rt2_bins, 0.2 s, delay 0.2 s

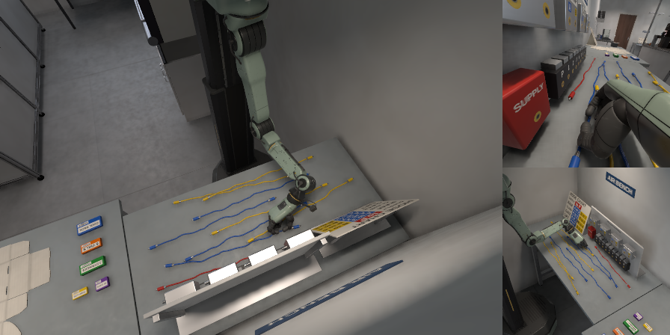R 628 -163 869, 46 -21 -86, -27 -96 9, 5, tips 21 39 129, 24 73 131, 8 52 90, -13 49 80. Base. Camera 796 -404 1968, -42 24 -87, 51 86 -1

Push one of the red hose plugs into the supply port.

0 128 128 128 128 128 128 244 129 128 129 128 128 128 128 128 128 128 128 128 128 128 128
